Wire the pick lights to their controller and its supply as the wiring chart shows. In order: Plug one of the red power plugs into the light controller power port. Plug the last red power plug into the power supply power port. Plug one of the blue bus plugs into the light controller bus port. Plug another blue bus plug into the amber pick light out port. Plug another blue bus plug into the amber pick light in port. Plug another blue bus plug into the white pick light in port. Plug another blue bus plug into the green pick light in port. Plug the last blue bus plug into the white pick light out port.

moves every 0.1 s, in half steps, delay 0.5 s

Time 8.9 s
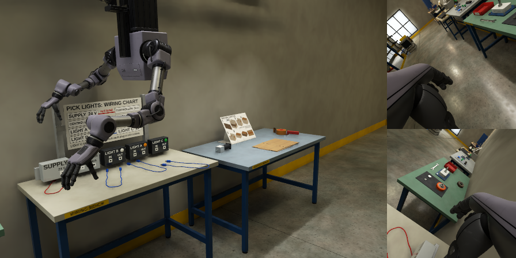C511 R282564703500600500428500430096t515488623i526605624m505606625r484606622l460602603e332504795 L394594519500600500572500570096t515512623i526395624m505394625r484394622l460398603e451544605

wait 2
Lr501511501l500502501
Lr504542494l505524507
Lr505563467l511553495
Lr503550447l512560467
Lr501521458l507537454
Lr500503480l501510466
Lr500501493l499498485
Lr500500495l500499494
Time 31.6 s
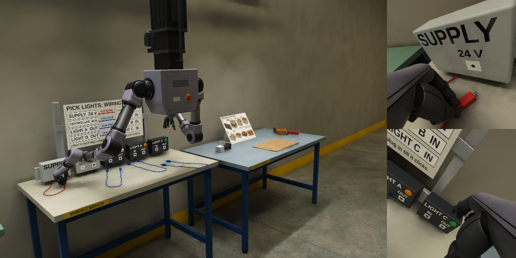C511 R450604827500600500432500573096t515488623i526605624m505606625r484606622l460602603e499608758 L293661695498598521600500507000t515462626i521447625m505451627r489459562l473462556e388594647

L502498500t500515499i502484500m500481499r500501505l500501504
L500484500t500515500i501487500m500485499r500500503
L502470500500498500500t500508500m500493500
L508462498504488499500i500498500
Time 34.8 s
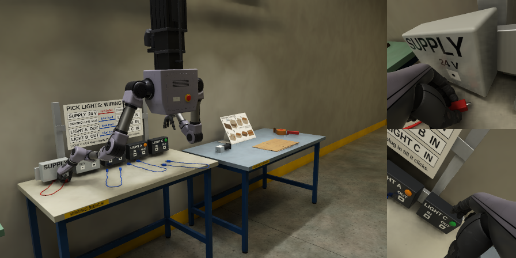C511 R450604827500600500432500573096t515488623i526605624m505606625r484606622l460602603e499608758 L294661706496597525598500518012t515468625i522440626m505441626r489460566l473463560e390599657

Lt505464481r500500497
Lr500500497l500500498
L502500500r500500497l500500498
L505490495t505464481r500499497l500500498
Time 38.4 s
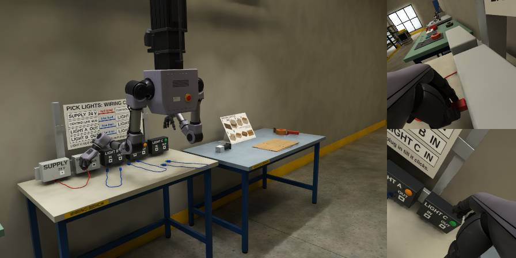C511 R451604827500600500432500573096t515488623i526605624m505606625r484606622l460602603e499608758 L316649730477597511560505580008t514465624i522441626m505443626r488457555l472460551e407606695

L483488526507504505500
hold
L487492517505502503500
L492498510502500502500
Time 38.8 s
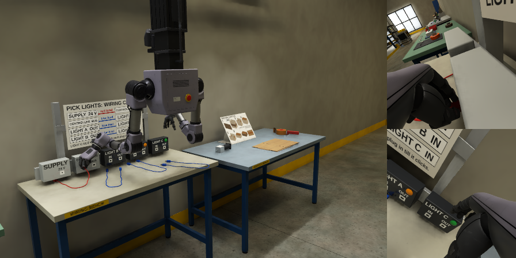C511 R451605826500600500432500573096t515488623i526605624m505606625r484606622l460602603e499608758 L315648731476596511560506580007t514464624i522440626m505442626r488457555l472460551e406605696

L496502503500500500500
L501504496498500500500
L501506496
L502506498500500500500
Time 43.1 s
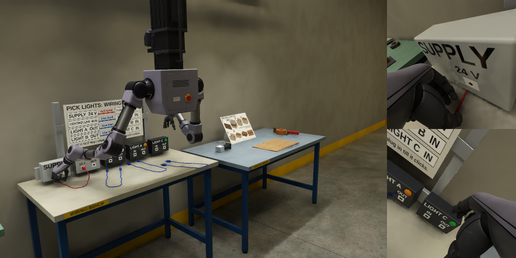C511 R450604827500600500432500573096t515488623i526605624m505606625r484606622l460602603e499608758 L289660701495598520597500525021t515471624i522434625m505435625r489460566l473463559e386598657

Lt500496500i500505500m500504500
Lt500496500i499506500m500504501
Lt500496500i499506500m500504501
Lt500496500i499506499m500504500
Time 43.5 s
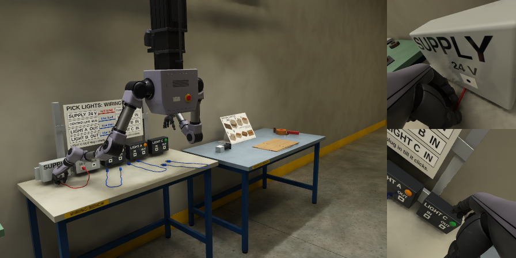C511 R450604827500600500432500573096t515488623i526605624m505606625r484606622l460602603e499608758 L288661701494598520597501525012t515468624i522440625m505440625r489460567l473463559e386598658

Lt500496500i499507498m500505500
Lt500495500m500505500
Lt500495500m500504501
L505502497502500500500t500494500i500502500m500503501
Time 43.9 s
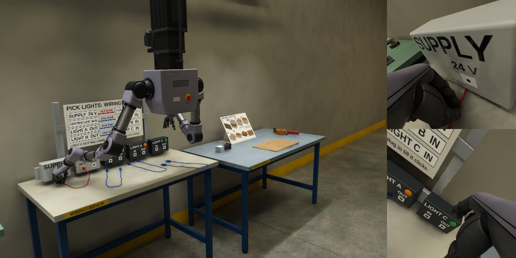C511 R450604827500600500432500573096t515488623i526605624m505606625r484606622l460602603e499608758 L288661701494598520597501525002t515463624i521446626m505445625r489460567l473463559e386598658

L510502490t500492499m500502500
L526504477i500501500
L540504464500500498500t501488496i499506498m500505498r500500498l500500499
L546504456t502482493i499510496m500508496r500500497l500500497
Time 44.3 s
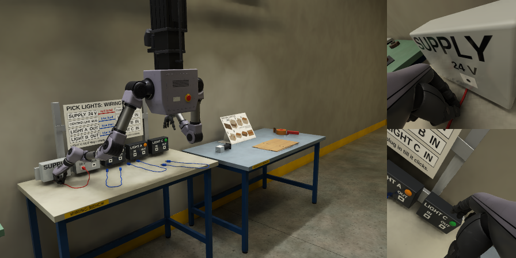C511 R450604827500600500432500573096t515488623i526605624m505606625r484606622l460602603e499608758 L289661701494598520597501525000t515461625i521451625m505451625r489460567l473463559e386598658

L548504456t502479492i499512496m500510495r500500497
L542504463m500509495r500500497l500500497
L533504471t503481492r500500497l500500498
L519504484t503480492r500500497l500500498
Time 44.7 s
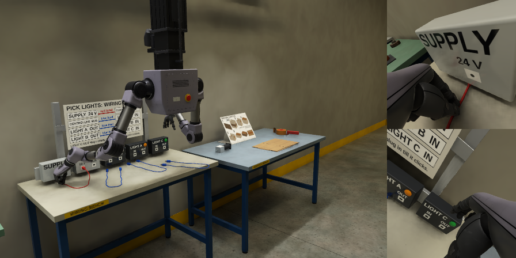C511 R450604828500600500432500573096t515488623i526605624m505606625r484606622l460602603e499608758 L293661696495598521597500525000t515458625i521449626m505452626r489460566l473463559e389597651

Li499511496r500500497l500500498
Lr500499497l500499498
Lr500499497l500499498
Lt503481492m500508495
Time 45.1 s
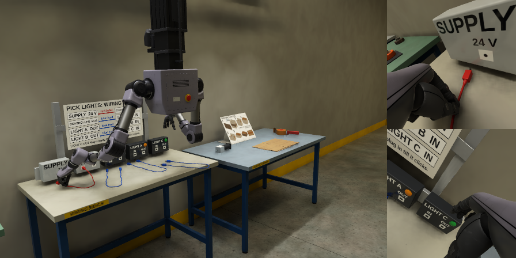C511 R450604827500600500432500573096t515488623i526605624m505606625r484606622l460602603e499608758 L301661689495598520597500525000t514457625i521450625m505453625r489460562l473463555e394594640

L502502498t502490495i500504498m500501497r500501501l500500501
L502500498t501507499i501490500m500486500r500501505l500501504
Lt501519500i502483500m500481501r500500507l500501505
L500498500t500520501i502481501m500480501r500501506l500501505
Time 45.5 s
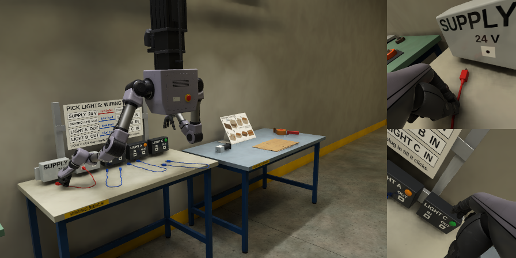C511 R450604828500600500432500573096t515488623i526605624m505606625r484606622l460602603e499608758 L302661688495598521597500525000t514457625i521450625m505453625r488459558l473462553e395593639

L500484500i502482499m500487500r500500504
L498470500500496500500i501488499l500500502
L492466502500484502500i500498499
L489472504502472502500i500503501
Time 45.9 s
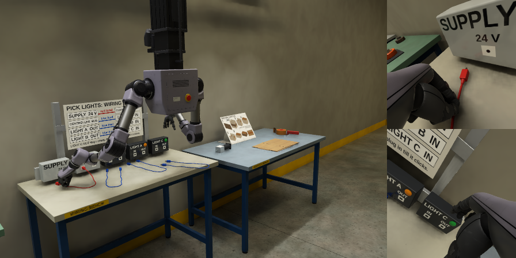C511 R450604827500600500432500573096t515488623i526605624m505606625r484606622l460602603e499608758 L302661688495598520597500525006t515463624i521443625m505442625r489460562l473463556e395593639

L489482506502466500500
L487490505500466502500
L485496505500464502500i500501500
L487498505500464502500
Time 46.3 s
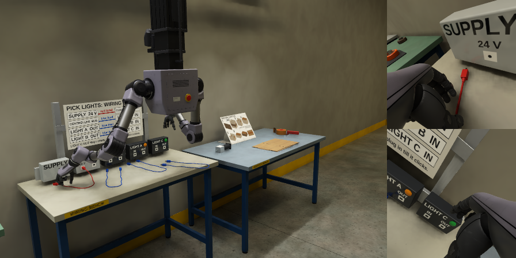C511 R450604827500600500432500573096t515488623i526605624m505606625r484606622l460602603e499608758 L302656688493598520595500530034t515477625i523425625m505429625r489460566l473463559e394592638

L487496505500464502500
L487498505500466500500
L487498505502466500500
L485496505500464502500
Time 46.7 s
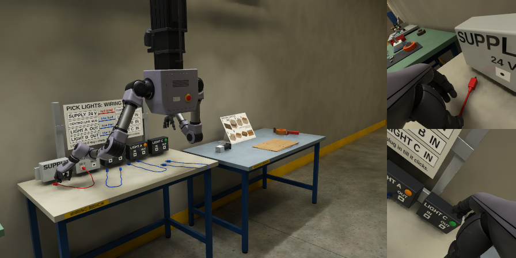C511 R450604827500600500432500573096t515488623i526605624m505606625r484606622l460602603e499608758 L299653689487597519584500554033t515477625i523429626m505429625r489460566l473463560e392595645

L485498505500464502500
L487498505500464502500
L489498504500470500500
L490498502500478500500
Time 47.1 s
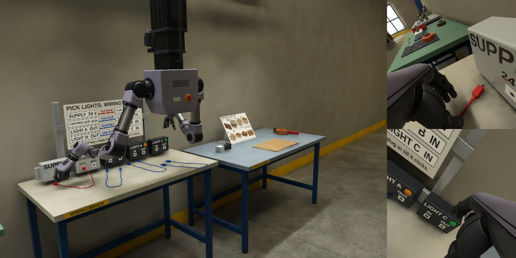C511 R450604828500600500432500573096t515488623i526605624m505606625r484606622l460602603e499608758 L295653690481597516565500576033t515477625i523429626m505429625r489460566l473463560e390598655

L496498501500488500500
L500500500
hold
hold
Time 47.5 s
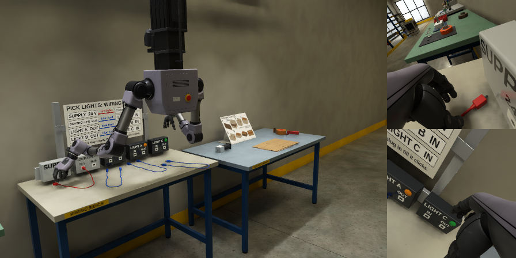C511 R450604828500600500432500573096t515488623i526605624m505606625r484606622l460602603e499608758 L292652691477597512546500589033t515477625i523429626m505429625r489460566l473463560e386599666

L480512510500496500500
L461526520500492502500t500497500i500503500m500501500
L460530524500492502500t500494500i499506500m500505500
L471530516i499506500
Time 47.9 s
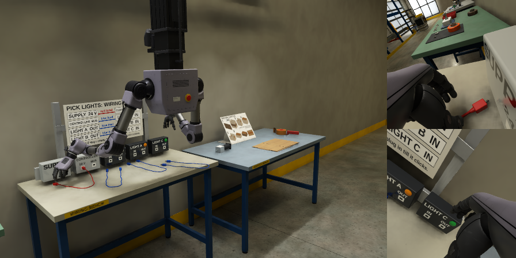C511 R450604827500600500432500573096t515488623i526605624m505606625r484606622l460602603e499608758 L292652691477597511541500591033t515477625i523429626m505429625r489460566l473463560e385599668

L483528507500498500500t500495500i499506500m500505500
L495524503t500495500i499506500m500505500
L500514500t500495500i499506500m500505500
Lt500495500i499507500m500505500
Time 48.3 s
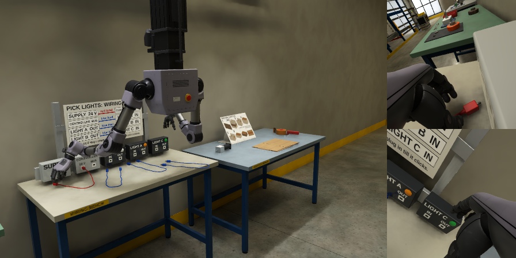C511 R450604828500600500432500573096t515488623i526605624m505606625r484606622l460602603e499608758 L286656694476597510537500593028t515474625i522432626m505431625r489460566l473463560e380598677

Lt500500499i500502499m500504500
Lt500500499m500505500
Lm500505500
Lm500504500
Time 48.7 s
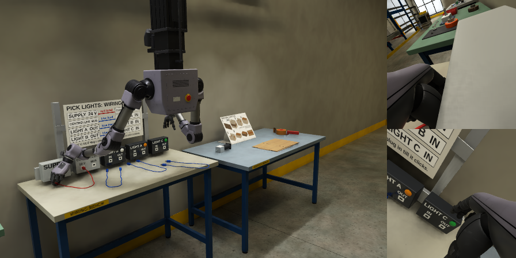C511 R450604827500600500432500573096t515488623i526605624m505606625r484606622l460602603e499608758 L283661695476597510536500593014t515468625i522440626m505438625r489460566l473463560e378597681

Lm500505500
Lm500505500
Lt501492498i500503499m500502498
Lt502477493i499510497m500508495r500500498l500500498
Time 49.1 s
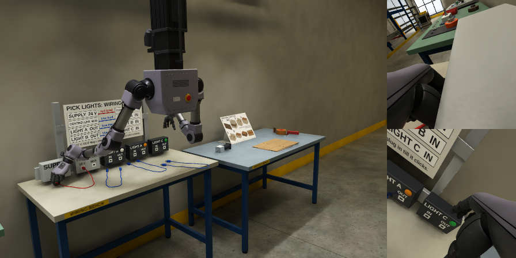C511 R450604827500600500432500573096t515488623i526605624m505606625r484606622l460602603e499608758 L283661695476597510536500593013t514469624i522440625m505443625r489460566l473463560e378597681

Lt504465485i499516494m500514491r500500497
L504490497t505463482i499518492m500518490r500500497l500500497
L509478494t505463482i498519492m500520489r500500497
L519468494498508502500t506464482r500500497l500500498
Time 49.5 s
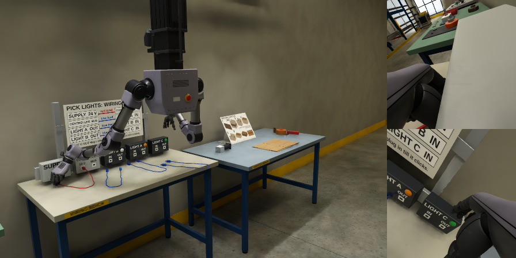C511 R450604827500600500432500573096t515488623i526605624m505606625r484606622l460602603e499608758 L283661695476597510536500593011t515470624i521441625m505446626r489460566l473463560e378597681

L529464500496516503500i498520491r500500497l500500498
L536470509496522501500t506463481i498521491r500500497l500500498
L534478518496526503500
L534482520495528503500m500520489r500499497l500499498
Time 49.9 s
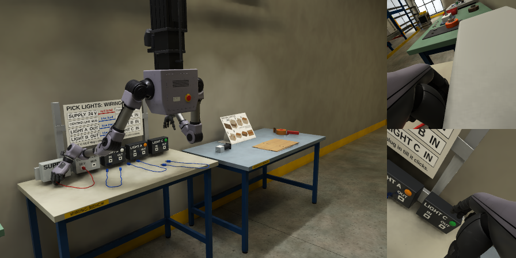C511 R450604828500600500432500573096t515488623i526605624m505606625r484606622l460602603e499608758 L284659695476597510536500593008t514466624i521441625m505445625r489460563l473463557e379597679

L534484518495528503500
L530486517496524503500
L523488514498518502500t506462481r500499499l500499498
L512494508
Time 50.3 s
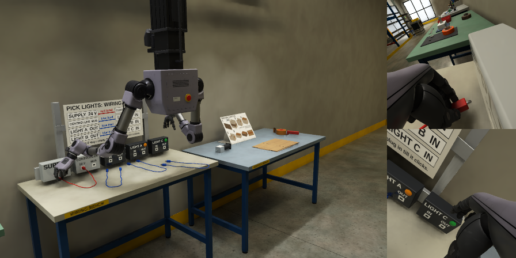C511 R450604828500600500432500573096t515488623i526605624m505606625r484606622l460602603e499608758 L291652696475596511550503586007t514466624i521441625m505445625r489460559l473463554e387601671

L502498502500504500500
hold
Lm500521488r500499499l500499499
L498500502
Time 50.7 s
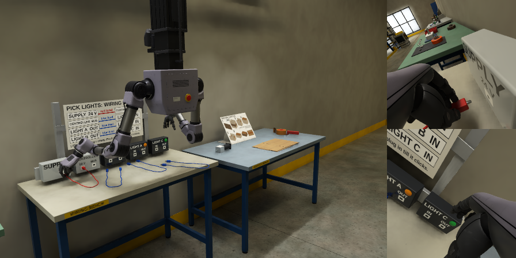C511 R450604827500600500432500573096t515488623i526605624m505606625r484606622l460602603e499608758 L298649700475596512565507576007t514466624i521442625m505445626r488459557l473462552e394602666

L489500508498500502500
L479498516495500503500
L478498521
L480500520
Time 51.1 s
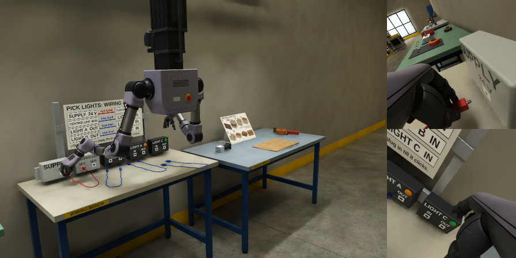C511 R450604827500600500432500573096t515488623i526605624m505606625r484606622l460602603e499608758 L298649700475596512566507575007t514466624i521442625m505445626r488458556l472461551e394603665

L485502515
L486500513
L490498510500500502500
L494496509
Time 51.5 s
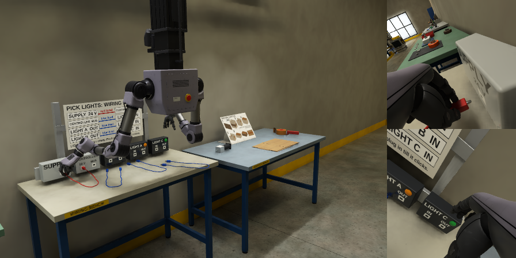C511 R450604828500600500432500573096t515488623i526605624m505606625r484606622l460602603e499608758 L295648703474596510566510575007t514466624i521442625m505445626r488457555l472460550e392603670

L491496514503502504500
L486492521505502503500
L483490526507502503500
L481488528
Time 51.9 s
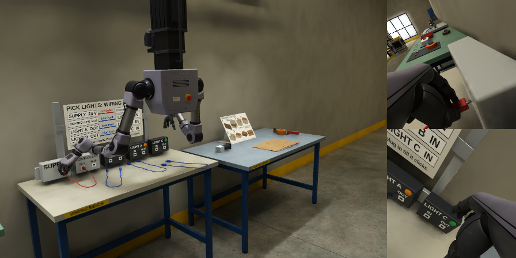C511 R450604827500600500432500573096t515488623i526605624m505606625r484606622l460602603e499608758 L292649705474596510566510575007t514466624i521442625m505445626r488457555l472460550e390602674

L480486531505502505500
L483488528505502505500
hold
L485490525
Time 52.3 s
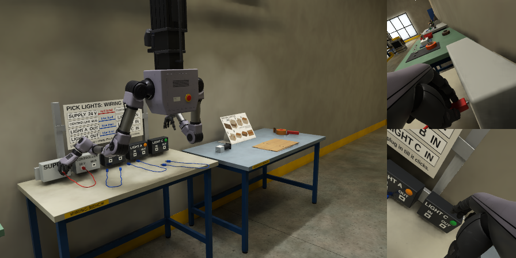C511 R451605827500600500432500573096t515488623i526605624m505606625r484606622l460602603e499608758 L292649706474596511566509575007t514466624i521441626m505445626r488457555l472460550e389602676

L489494518505502503500
L494498509500500502500
L498500502498500500500
L501504496498500498500
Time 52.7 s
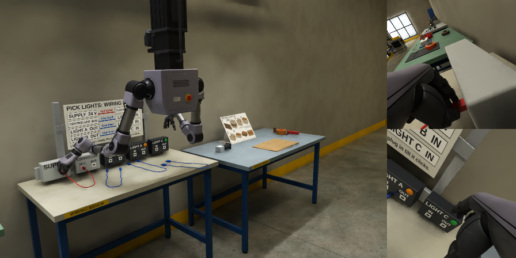C511 R451605826500600500432500573096t515488623i526605624m505606625r484606622l460602603e499608758 L291648707473596511566510575007t514465624i522441626m505445626r488457555l472460550e389602677

L501506496
hold
hold
L503502495
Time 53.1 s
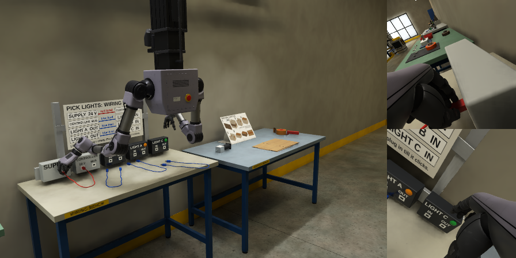C511 R451604827500600500432500573096t515488623i526605624m505606625r484606622l460602603e499608758 L291648707474596509566511575007t514465624i521441626m505445626r488457555l472460550e389602676

Li498522491m500521488
L501504496t504473488i499514494m500513492r500501503l500501502
L500504498t502494497i500500498m500497497r500503506l500501505
Lt501509500i501490499m500486499r500501506l500502506
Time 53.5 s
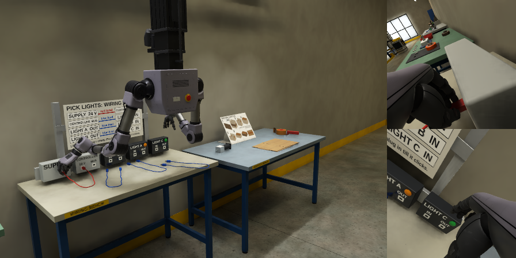C511 R450604828500600500432500573096t515488623i526605624m505606625r484606622l460602603e499608758 L291649707474596509566511574007t514465624i521441626m505445626r488457555l472460550e389602676

L500500498t501512501i501488500m500485500r500502507l500501505
L503488493t500513502i501489501m500487501r500501506l500501505
L506474489t500506500i500496500m500496500
L509466472502500498500t500501500
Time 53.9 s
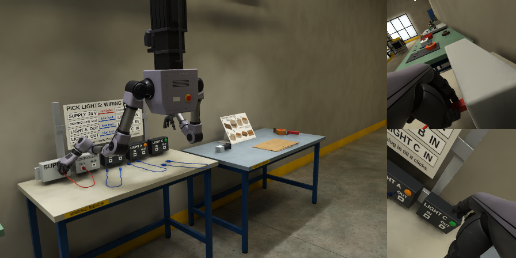C511 R450604828500600500432500573096t515488623i526605624m505606625r484606622l460602603e499608758 L291649707474596510566510575010t514466623i522439625m505442625r488459560l473461554e389602676

L509464453505504495500t500499500i500501500
L504474428507508495500
L499488414509510492500
L493490426509508492500
